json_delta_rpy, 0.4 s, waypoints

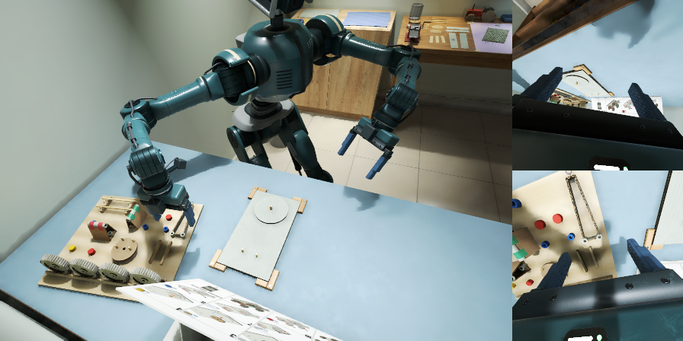R 284 -605 100, 0 0 -100, 79 62 0, 93. L 485 -107 128, -10 -56 -82, 98 -18 0, 110. Base. Camera 825 -676 712, -61 40 -69, 61 79 -9

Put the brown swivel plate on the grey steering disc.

{"right": {"position": {"x": -35.2, "y": -87.0, "z": 3.5}, "rotation": {"roll": -0.6, "pitch": 0.1, "yaw": 2.9}}, "left": {"position": {"x": -0.1, "y": 0.1, "z": -0.7}}}
